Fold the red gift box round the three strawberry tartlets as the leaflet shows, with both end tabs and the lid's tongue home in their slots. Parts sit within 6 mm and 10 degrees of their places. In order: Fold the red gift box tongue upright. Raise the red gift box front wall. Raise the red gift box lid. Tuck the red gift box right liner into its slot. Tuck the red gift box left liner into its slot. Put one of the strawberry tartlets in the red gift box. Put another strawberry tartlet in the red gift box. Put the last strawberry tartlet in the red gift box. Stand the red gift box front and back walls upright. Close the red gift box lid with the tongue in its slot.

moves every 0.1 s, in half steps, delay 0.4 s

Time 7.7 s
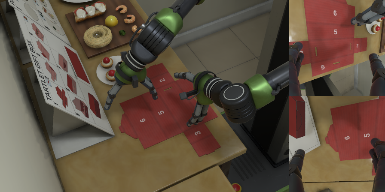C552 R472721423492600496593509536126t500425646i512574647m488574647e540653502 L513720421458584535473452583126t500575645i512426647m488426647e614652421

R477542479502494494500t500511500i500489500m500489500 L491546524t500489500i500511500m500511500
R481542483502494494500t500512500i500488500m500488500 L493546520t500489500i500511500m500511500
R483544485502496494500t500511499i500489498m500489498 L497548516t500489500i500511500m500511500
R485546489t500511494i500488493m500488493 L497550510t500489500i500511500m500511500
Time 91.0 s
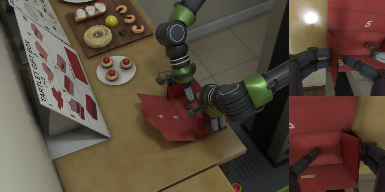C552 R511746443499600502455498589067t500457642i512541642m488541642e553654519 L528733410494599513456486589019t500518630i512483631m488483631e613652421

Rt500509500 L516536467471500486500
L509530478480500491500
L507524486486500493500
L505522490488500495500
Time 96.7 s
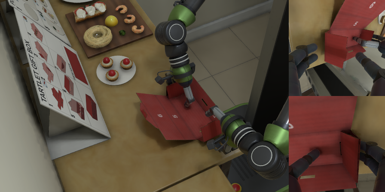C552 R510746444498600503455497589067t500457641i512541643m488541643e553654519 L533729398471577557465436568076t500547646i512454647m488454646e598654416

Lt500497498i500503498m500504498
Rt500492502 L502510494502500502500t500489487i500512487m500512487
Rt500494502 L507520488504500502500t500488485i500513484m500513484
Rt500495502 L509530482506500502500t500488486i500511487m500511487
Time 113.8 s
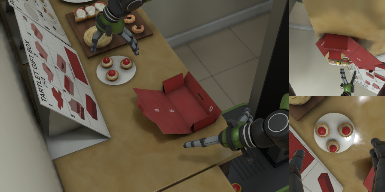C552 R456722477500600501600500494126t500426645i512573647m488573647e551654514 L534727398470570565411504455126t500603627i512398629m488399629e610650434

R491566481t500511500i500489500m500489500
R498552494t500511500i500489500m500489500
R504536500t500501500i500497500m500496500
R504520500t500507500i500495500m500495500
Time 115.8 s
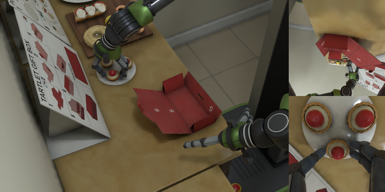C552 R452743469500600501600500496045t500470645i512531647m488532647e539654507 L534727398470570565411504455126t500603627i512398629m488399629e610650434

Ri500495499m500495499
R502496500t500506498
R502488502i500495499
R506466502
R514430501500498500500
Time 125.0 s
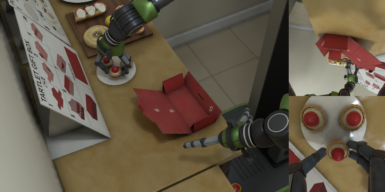C552 R455738469500600500600500496039t500472645i512527646m488528646e543654509 L534727398470570565411504455126t500603627i512398629m488399629e610650434

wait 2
R536476498500494500500
R574458494500486500500
R613456494500476500500
R630472495500470500500
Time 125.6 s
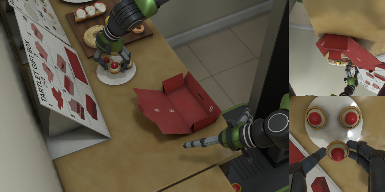C552 R455734469500600500600500496039t500472645i512527646m488528646e544654510 L534727398470570565411504455126t500603627i512398629m488399629e610650434

R637488490500468500500
R634496476500470498500
R619500449500474498500
R605504424500476498500
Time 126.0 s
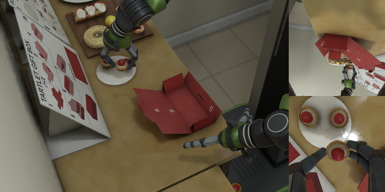C552 R464729468499600500600501502039t500472645i512527646m488528646e552654515 L533727398470570565411504455126t500603627i512398629m488399629e610650434

R594506405500480498500
R590506397498482498500
R588506391498482498500
R586504391498484498500
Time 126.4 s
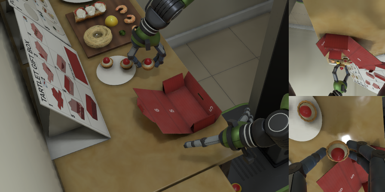C552 R486727464499600501598501519039t500472645i512527646m488528646e562651528 L534727398470570565411504455126t500603627i512398629m488399629e610650434

R586504391498484498500
R584506393498484498500
R580520398500484498500
R571534410500486498500
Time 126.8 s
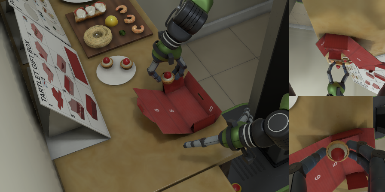C552 R501728448499600501595501530039t500472645i512527646m488528646e555652529 L534727398470570565411504455126t500603627i512398629m488399629e610650434

R548530439
R526518467
R509504490498498500500
hold
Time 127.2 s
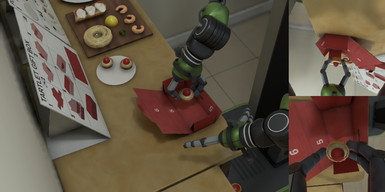C552 R515730431499600501592500539039t500472645i512527646m488528646e548654520 L534727398470570565411504455126t500603627i512398629m488399629e610650434

hold
hold
R498528502
R498552502
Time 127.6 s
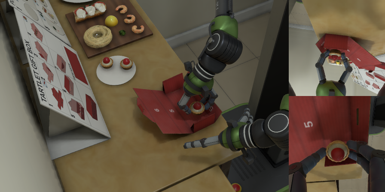C552 R521734423500600501590500543039t500472645i512527646m488528646e546654512 L534727398470570565411504455126t500603627i512398629m488399629e610650434

R498558504
R500544502
R500530502
R500522502
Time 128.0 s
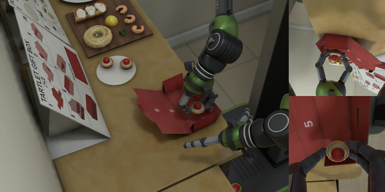C552 R521734423500600500590500543039t500472645i512527646m488528646e546654512 L534727398470570565411504455126t500603627i512398629m488399629e610650434

R500514502
hold
hold
hold
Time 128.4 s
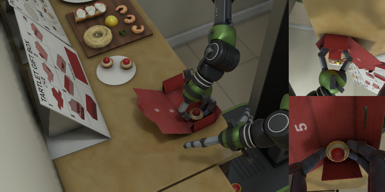C552 R521743423500600500590500543039t500472645i512527646m488528646e546654510 L534727398470570565411504455126t500603627i512398629m488399629e610650434

Rt500503500i500498500m500498500
Rt500499500i500500501m500500501
Rt500498500i500502500m500502500
Rt500497500i500503500m500503500
Rt500496500i500504500m500504500
Rt500497500i500504500
Rm500503500
Ri500503500
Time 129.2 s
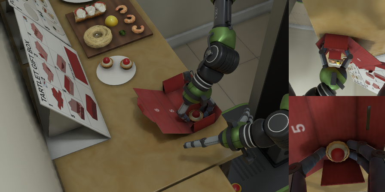C552 R521745423500600500590500543041t500470645i512528647m488529647e546654509 L534727398470570565411504455126t500603627i512398629m488399629e610650434

R502496500i500501500
R502488502
R502480502i500501500m500500499
R500476502t500499500m500499500
R493458510500502500500
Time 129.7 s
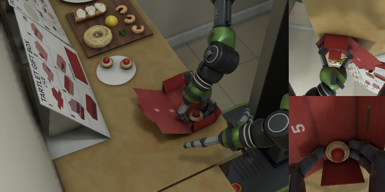C552 R521745423500600500590500543048t500467645i512532647m488533647e546654509 L534727398470570565411504455126t500603627i512398629m488399629e610650434

R482428527500508500500
R465418556500518500500m500501500
R445434589500528500500m500501500
R430460612500536500500
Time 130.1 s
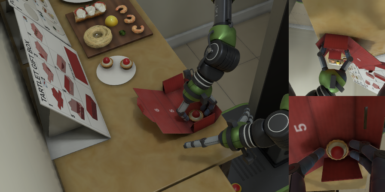C552 R521742423500600500590500543049t500467645i512533647m488533646e546654510 L534727398470570565411504455126t500603627i512398629m488399629e610650434

R423478624500540500500
R419486626500542500500
R419490628502542500500
R419492628502542502500
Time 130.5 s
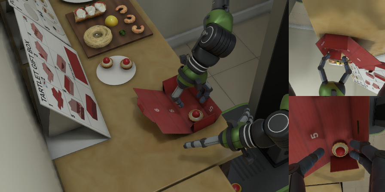C552 R516731430500600500593500536049t500466645i512533647m488533646e548654519 L534727398470569565411504455126t500603627i512398629m488399629e610650434

R417492627502542502500
R413492619502546502500
R406494609502556502500
R401500589502566502500
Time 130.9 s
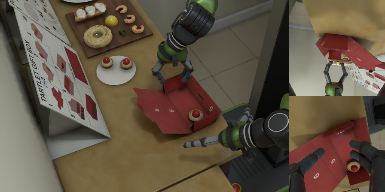C552 R502728451501600499599499513050t500466645i512533647m488533646e555652529 L534727398470570565411504455126t500603627i512398629m488399629e610650434

R396506564502572502500
R397508546502576502500
R396510536502578502500
R414506527502564502500
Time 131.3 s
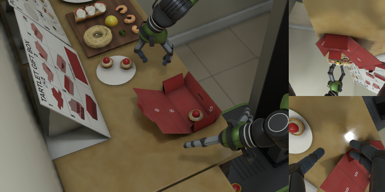C552 R488726471501600499599499487050t500466645i512533647m488533646e563651529 L534727398470570565411504455126t500603627i512398629m488399629e610650434

R447504517502540502500
R477500509502518500500
hold
hold
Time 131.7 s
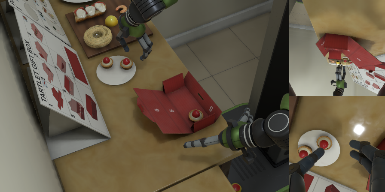C552 R471728480500600499585499447050t500466645i512533647m488533646e556653518 L534727398470570565411504455126t500603627i512398629m488399629e610650434

hold
hold
hold
hold
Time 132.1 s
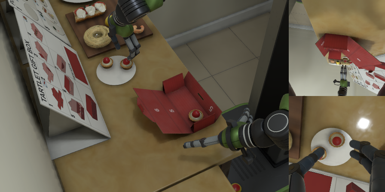C552 R464728482500600500574500433050t500466645i512533647m488533646e550654513 L534727398470570565411504455126t500603627i512398629m488399629e610650434

R500500498
hold
hold
hold
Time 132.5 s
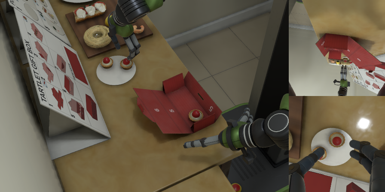C552 R464728482500600500574500433050t500466645i512533647m488533646e550654513 L534727398470570565411504455126t500603627i512398629m488399629e610650434

R504532502t500495500i500504500m500504500
R506560502t500490500i500509500m500509500
R506574502t500491500
R504566500
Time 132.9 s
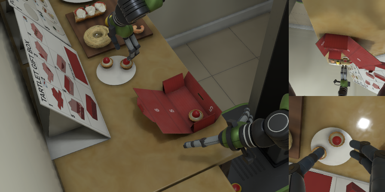C552 R464728482500600500574500433050t500466645i512533647m488533646e549654513 L534727398470570565411504455126t500603627i512398629m488399629e610650434

R502550500
R502536500
R502522502
R504510502
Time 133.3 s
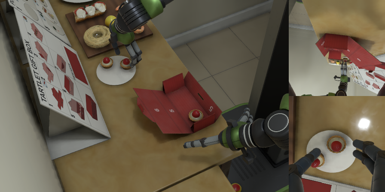C552 R464737482501600500574500433065t500458645i512540647m488541647e548654512 L534727398470570565411504455126t500603627i512398629m488399629e610650434

hold
hold
hold
hold
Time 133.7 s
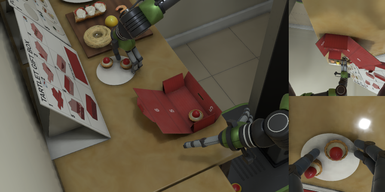C552 R464743482500600500574500433068t500457645i512542647m488542646e546654511 L534727398470570565411504455126t500603627i512398629m488399629e610650434

Rt500505500i500495500m500495500
hold
Rt500505500i500495500m500495500
Rt500505500i500495500m500495500
Rt500505500i500495500m500495500
Rt500505500i500495500m500495500
Rt500505500i500495500m500495500
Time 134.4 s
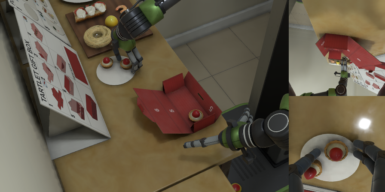C552 R464744482500600500574500433062t500460645i512539647m488539646e546654511 L534727398470570565411504455126t500603627i512398629m488399629e610650434

Rt500505500i500495500m500495500
Rt500505500i500495500m500495500
Rt500505500i500495500m500495500
Rt500505500i500495500m500495500
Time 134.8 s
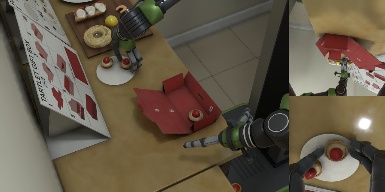C552 R465744482500600500574500433051t500465645i512533647m488534647e546654511 L534727398470570565411504455126t500603627i512398629m488399629e610650434

Rt500501500i500499500m500499500
Rt500504499i500497499m500497499
Rt500505499i500496499m500496499
R500496500
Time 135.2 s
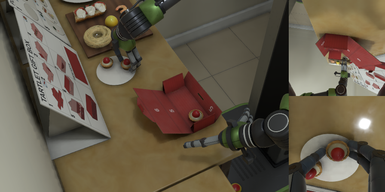C552 R465744482500600500574500433040t500471646i512528647m488529647e546654511 L534727398470570565411504455126t500603627i512398629m488399629e610650434

R500490500t500506499i500495499m500495499
R500478500
R502464502
R502456502
R504450502
R502458500
hold
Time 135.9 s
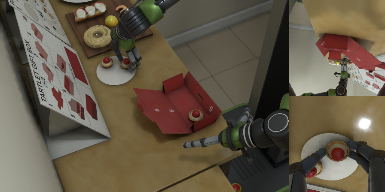C552 R464742482500600500574500433039t500472645i512527647m488528647e546654511 L534727398470570565411504455126t500603627i512398629m488399629e610650434

hold
hold
hold
R531476490500482500500
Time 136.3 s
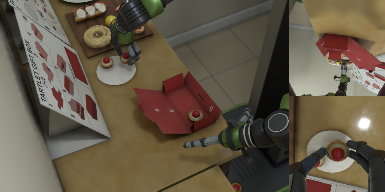C552 R464735482500600500574500433039t500472645i512527647m488528647e548654513 L534727398470570565411504455126t500603627i512398629m488399629e610650434

R561456479500464500500
R586456473500446502500
R594472473500436502500
R596488465500432500500
R595496453500430500500
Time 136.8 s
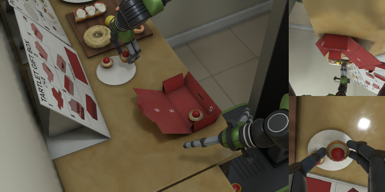C552 R465733482500600500575500434039t500472645i512527647m488528647e549654513 L534727398470570565411504455126t500603627i512398629m488399629e610650434

R592500427498434498500
R592502405498440498500
R591504387498446498500
R589504379498450500500
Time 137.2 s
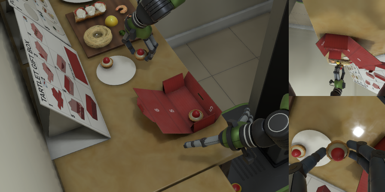C552 R480727477499600501593501463039t500472645i512527647m488528647e561652524 L534727398470570565411504455126t500603627i512398629m488399629e610650434

R589504375498452498500
R587508377498452498500
R581522384498456498500
R570536398498460498500
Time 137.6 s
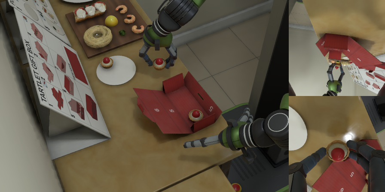C552 R495728463499600501600501498039t500472645i512527647m488528647e560651532 L534727398470570565411504455126t500603627i512398629m488399629e610650434

R548532431498474498500
R526520463
hold
hold
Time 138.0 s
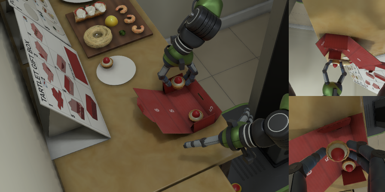C552 R509729443499600501597501526039t500472645i512527647m488528647e551653527 L534727398470570565411504455126t500603627i512398629m488399629e610650434

hold
R498528502
R496552502
R498560504
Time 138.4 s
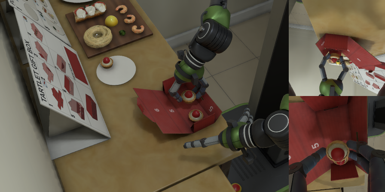C552 R516733434500600500593500537039t500472645i512527647m488528647e548654522 L534727398470570565411504455126t500603627i512398629m488399629e610650434

R498544502
R500530502
R502524502
R502516502
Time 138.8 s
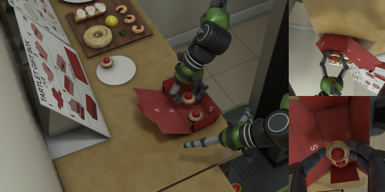C552 R515737434500600500593500537039t500472645i512527647m488528647e548654521 L534727398470570565411504455126t500603627i512398629m488399629e610650434

hold
hold
hold
Rt500503500i500498500m500498500
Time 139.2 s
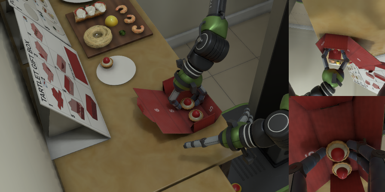C552 R515744434500600500593500537039t500472645i512527647m488528647e548654518 L534727398470570565411504455126t500603627i512398629m488399629e610650434

Rt500501500i500500501m500500501
Rt500498500i500502500m500502500
Rt500497500i500503500m500503500
Rt500496500i500505500m500505500
Rt500496500i500505500m500505500
Rt500496500i500505500m500505500
Rt500497500i500505500m500504500
Rt500497500
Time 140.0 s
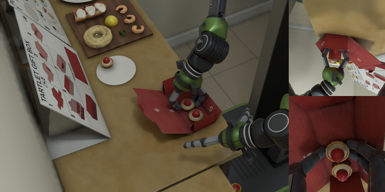C552 R515745434500600500593500537041t500470646i512527647m488529647e548654518 L534727398470570565411504455126t500603627i512398629m488399629e610650434

Rm500503500
R500496502
R500488502
R500480502i500501500m500499500
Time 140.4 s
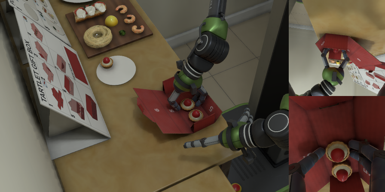C552 R515745434500600500593500537048t500467645i512532646m488533646e548654518 L534727398470570565411504455126t500603627i512398629m488399629e610650434

R500474500i500499500m500498500
R494456508t500501500i500499500
R483428523m500498500
R463418550500504500500
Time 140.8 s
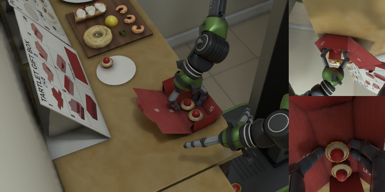C552 R515744435500600500593500537052t500465645i512534646m488535646e548654518 L534727398470570565411504455126t500603627i512398629m488399629e610650434

R442434577500506500500
R426460600500508500500
R418478611500508500500
R413486615500508502500
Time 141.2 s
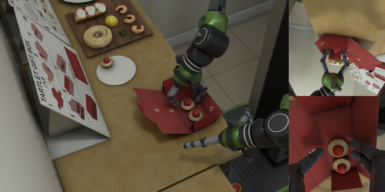C552 R514738436500600500593500537051t500465646i512533646m488534646e549654522 L534727398470570565411504455126t500603627i512398629m488399629e610650434

R411488615502508502500
R411490613502510502500
R408490611502510502500
R400494602500510502500
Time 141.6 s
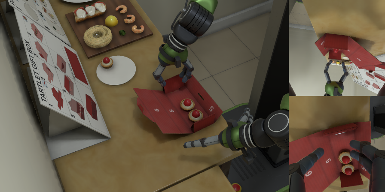C552 R503729450501600499594499533050t500466646i512533646m488533646e556652531 L534727398470570565411504455126t500603627i512398629m488399629e610650434

R387498588502512502500
R374502567502514502500
R363504544502514502500
R356506530502514502500
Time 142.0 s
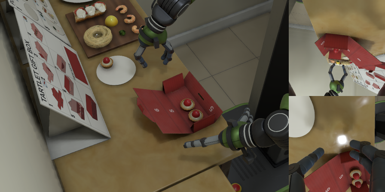C552 R488727469501600500596499528050t500466646i512533646m488533646e567650530 L534727398470570565411504455126t500603627i512398629m488399629e610650434

R352506524502514502500
R379504519500514500500
R425500512
hold
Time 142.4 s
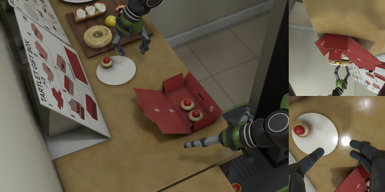C552 R468727481501600499598500521050t500466646i512533646m488533646e562652518 L534727398470570565411504455126t500603627i512398629m488399629e610650434

hold
R502496500502500502500
R502498500
hold
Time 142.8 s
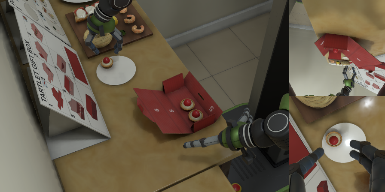C552 R447728484501600499599499514050t500466646i512533646m488533646e545654511 L533727398470570565411504455126t500603627i512398629m488399629e610650434

hold
R500532502t500496500i500504500m500504500
R498562502t500491500i500509500m500509500
R500576502
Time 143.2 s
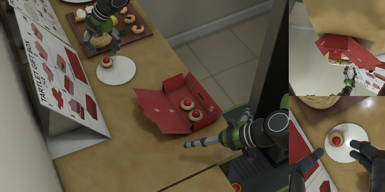C552 R446728484500600500599500513050t500466646i512533646m488533646e544654511 L534727398470570565411504455126t500603627i512398629m488399629e610650434

R500566500
R502550500
R502536500
R504522502
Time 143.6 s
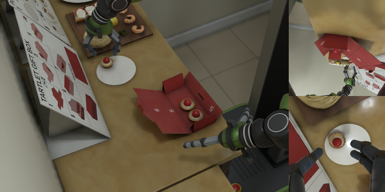C552 R446732484500600500599500513057t500462646i512536647m488536647e543654510 L534727398470570565411504455126t500603627i512398629m488399629e610650434

hold
hold
hold
Rt500504500i500496500m500496500
